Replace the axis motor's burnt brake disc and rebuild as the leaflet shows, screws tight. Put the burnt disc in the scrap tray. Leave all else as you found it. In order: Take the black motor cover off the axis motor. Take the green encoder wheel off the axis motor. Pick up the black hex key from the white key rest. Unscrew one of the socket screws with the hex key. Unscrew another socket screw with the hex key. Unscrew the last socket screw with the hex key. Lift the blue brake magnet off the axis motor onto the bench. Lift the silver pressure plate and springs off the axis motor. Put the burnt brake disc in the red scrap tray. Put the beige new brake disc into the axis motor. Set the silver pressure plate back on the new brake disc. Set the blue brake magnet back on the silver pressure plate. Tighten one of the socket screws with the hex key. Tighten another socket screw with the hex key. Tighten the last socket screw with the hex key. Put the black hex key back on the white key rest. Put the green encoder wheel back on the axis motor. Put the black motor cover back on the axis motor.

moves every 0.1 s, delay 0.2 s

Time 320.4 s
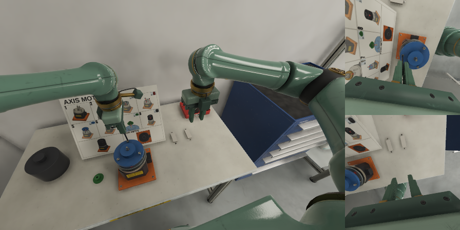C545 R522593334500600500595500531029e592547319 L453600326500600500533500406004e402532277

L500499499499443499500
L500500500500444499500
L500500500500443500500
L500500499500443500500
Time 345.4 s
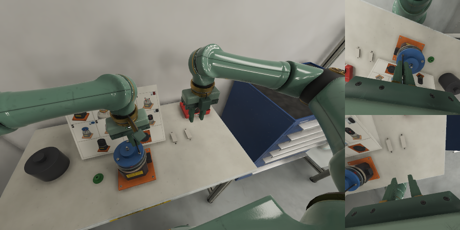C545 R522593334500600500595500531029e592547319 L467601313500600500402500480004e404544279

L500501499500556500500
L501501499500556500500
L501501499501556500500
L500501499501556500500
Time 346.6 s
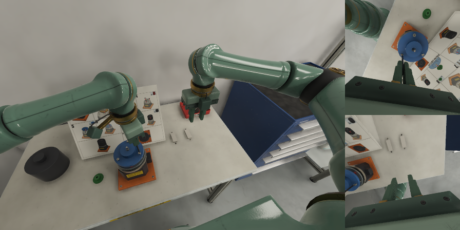C545 R522593334500600500595500531029e592547319 L468599313500600500427500568004e405551278

L500499500500443500500
L500499499500443499500
L500500499500444499500
L500500499499444500500
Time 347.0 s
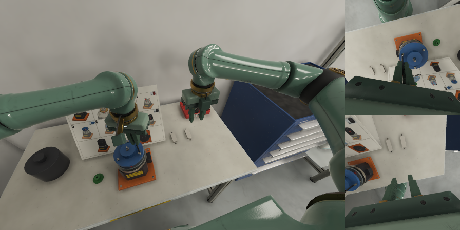C545 R522593334500600500595500531029e592547319 L468599313500600500400500493004e404542279

L500500499499443500500
L500499499500443500500
L500499499500443500500
L500499499499443499500
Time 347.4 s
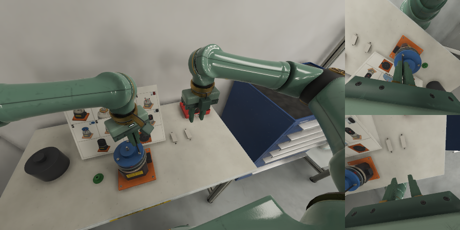C545 R522593334500600500595500531029e592547319 L467599313500600500429500429004e404536279

L500500500499443499500
L500500500500444500500
L500499499500444500500
L501499499500443500500
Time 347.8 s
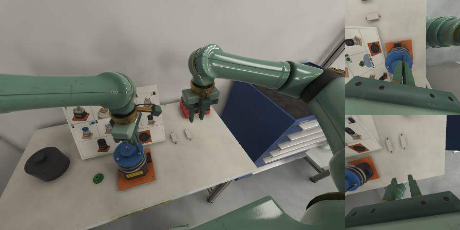C545 R522593334500600500595500531029e592547319 L468599313500600500513500401004e406527279

L500499499499443500500
L500500499499443500500
L500500499500443499500
L500500499500443500500
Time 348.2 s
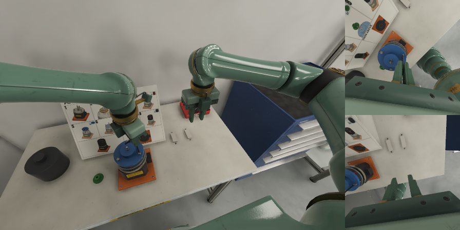C545 R522593334500600500595500531029e592547319 L467599313500600500581500442004e410518279

L500499499500444500500
L500499500500444500500
L500500499500443500500
L500500499500443500500
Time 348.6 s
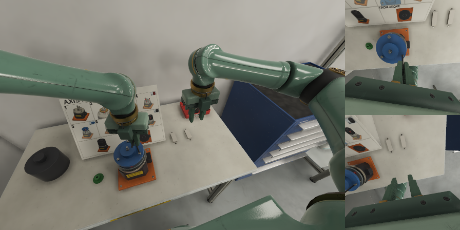C545 R522593334500600500595500531029e592547319 L468599313500600500600500510004e413512278

L500499499500444499500e510488498
L500499500500460499500e503496499
L499500500500481500500
hold
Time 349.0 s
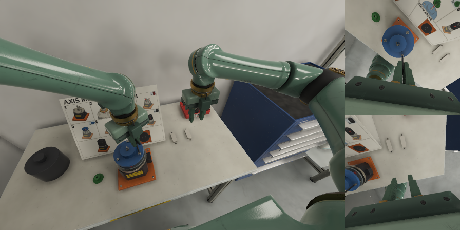C545 R522593334500600500595500531029e592547319 L468599313500600500563500578004e419505277

L501499499
hold
L501500499
L500502499
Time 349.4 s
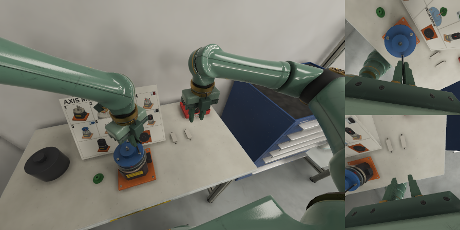C545 R522593334500600500595500531029e592547319 L468599313500600500556500583004e419505277

L501503499
L501503499
L500502499
L500502499500501500500
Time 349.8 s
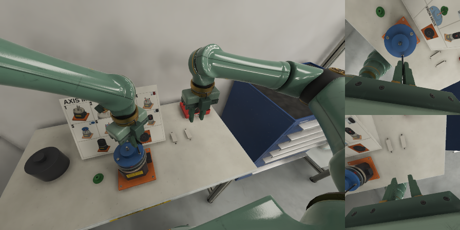C545 R522593334500600500595500531029e592547319 L468600312500600500556500583004e419505278

L500502499500516499500
L500501499500538500500
L500501500500553500500
L500500500499557500500
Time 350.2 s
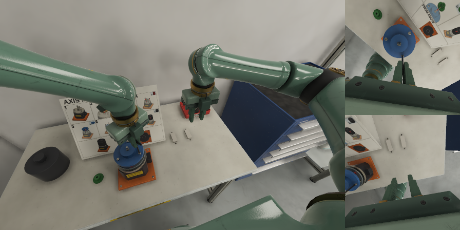C545 R522593334500600500595500531029e592547319 L468601312500600501575500566004e417508278

L500500500500556499500
L500500500500557499500
L500500500500557500500
L501500500500557500500
